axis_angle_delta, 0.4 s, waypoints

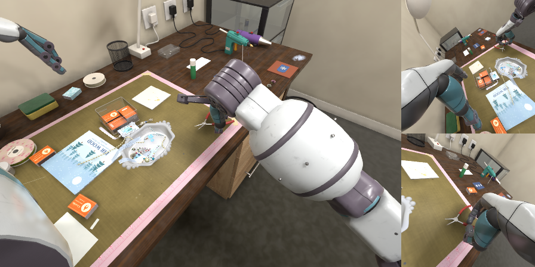R 625 275 18, 0 1 -100, 88 48 0, 0, tips 24 47 133, 28 68 136, 9 56 79. L 317 602 209, 0 0 -100, -100 0 0, 119, tips 21 14 152, 30 -130 154, 6 -130 154. Camera 240 48 475, 53 41 -74, 61 -79 0

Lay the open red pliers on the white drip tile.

right position: -0.3 2.5 6.6; rotation: 0.03 -0.02 1.00 3.0; gripper: 0.0; thumb: 0.1 0.9 -0.4; index: 0.1 -0.8 -0.5; middle: 0.0 0.0 -0.1
left position: 0.0 0.0 0.0
